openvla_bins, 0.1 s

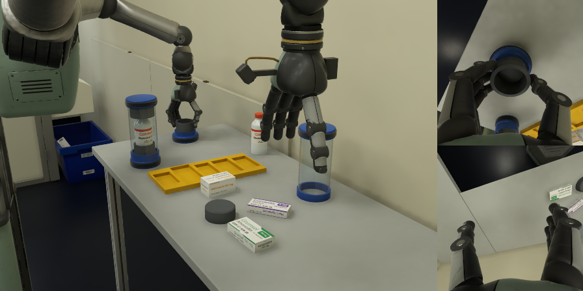R 123 -2 734, 1 94 34, -29 -32 90, 126, tips 0 -75 145, 23 74 147, 0 74 147, -23 74 147. L -123 -85 1746, 1 94 34, 89 15 -43, 61, tips 0 41 145, 23 -30 146, 0 -38 146, -23 -32 146. Base. Camera 574, -1 -94 -34

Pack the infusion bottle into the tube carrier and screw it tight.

128 128 128 128 128 128 255 128 128 128 128 128 128 128 128 128 128 128 128 128 128 128 128 128 128 67 128 128 128 128 128 128 128 128 128 128 128 128 128 128 128
